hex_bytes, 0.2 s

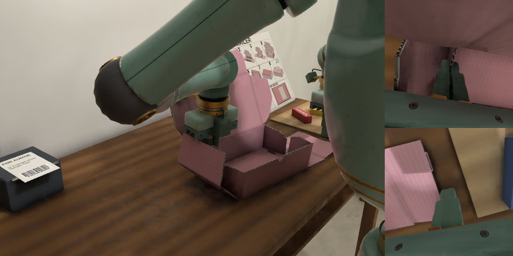R 363 429 1011, 0 100 0, 80 0 61, 0. L 36 408 800, -4 100 4, 79 1 61, 2. Base. Camera 463, 0 38 92, 100 0 0

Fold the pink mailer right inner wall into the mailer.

800800800800800800FFF81E7FD7AF80178C7FEFFF800800800
